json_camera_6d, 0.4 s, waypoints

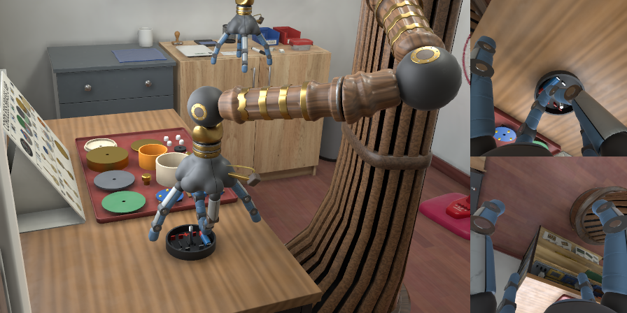R 26 -375 2049, -4 91 42, 9 42 -90, 195, tips 0 -110 179, 109 0 179, 0 109 179, -109 0 179. L -67 156 1170, -4 91 42, 36 40 -84, 0, tips 0 6 178, 123 0 174, 0 -7 178, -116 0 176. Base. Camera 681, 4 -91 -42
{"right": {"position": [0.026, -0.375, 2.049], "rotation": [0.995, -0.002, 0.095, 0.087, 0.422, -0.902], "gripper": 0.195, "thumb": [0.000, -0.110, 0.179], "index": [0.109, 0.000, 0.179], "middle": [0.000, 0.109, 0.179], "ring": [-0.109, 0.000, 0.179]}, "left": {"position": [-0.067, 0.156, 1.170], "rotation": [0.931, -0.117, 0.347, 0.363, 0.403, -0.840], "gripper": 0.000, "thumb": [0.000, 0.006, 0.178], "index": [0.123, 0.000, 0.174], "middle": [0.000, -0.007, 0.178], "ring": [-0.116, 0.000, 0.176]}, "base": [0.000, 0.000, 0.000]}

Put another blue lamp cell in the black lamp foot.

{"right": {"position": [0.026, -0.375, 2.049], "rotation": [0.996, -0.002, 0.095, 0.087, 0.421, -0.903], "gripper": 0.195, "thumb": [0.000, -0.110, 0.179], "index": [0.109, 0.000, 0.179], "middle": [0.000, 0.109, 0.179], "ring": [-0.109, 0.000, 0.179]}, "left": {"position": [-0.066, 0.143, 1.164], "rotation": [0.931, -0.117, 0.347, 0.363, 0.404, -0.839], "gripper": 0.051, "thumb": [0.000, 0.034, 0.179], "index": [0.143, 0.000, 0.160], "middle": [0.000, -0.037, 0.179], "ring": [-0.145, 0.000, 0.159]}, "base": [0.000, 0.000, 0.000]}
